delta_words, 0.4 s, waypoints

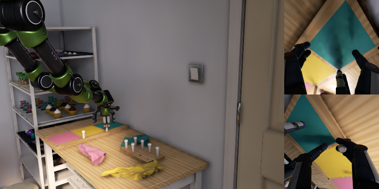R -237 549 1669, -4 96 26, 20 26 -94, 20, tips 0 -19 146, 12 19 147, -12 18 147. L -263 553 1767, 0 100 0, 99 0 -14, 109, tips 0 64 146, 12 -62 147, -12 -63 147. Base. Camera 1383, -1 21 98, 100 3 0

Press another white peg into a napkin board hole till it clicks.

R right 1 down 4 near 3 tipaway 0 open 6t500500500i500500501m500511502 L right 1 down 5 tipaway 0 close 1t500500500i500500500m500500500
